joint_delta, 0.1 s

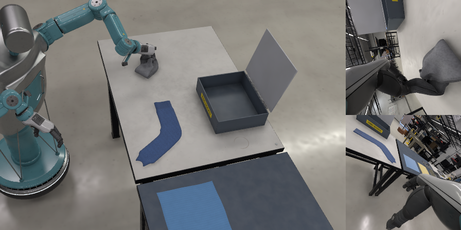R joints 154 73 -105 132 -92 85 -120, 466 -285 154, 0 0 -100, 100 -1 0, 93, tips 15 -7 124, 22 101 125, 4 101 125. L joints -46 132 61 99 49 -102 45, 597 443 104, -25 75 -61, -95 -32 -1, 3, tips 14 -35 126, 20 -52 126, 4 -55 127. Torso joints 138. Base. Camera 1169 -1028 1379, -18 64 -75, 94 33 6

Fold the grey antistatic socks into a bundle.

Rm500499500 L486527485505486492506497t503479493i500513495m501508496 B500500500
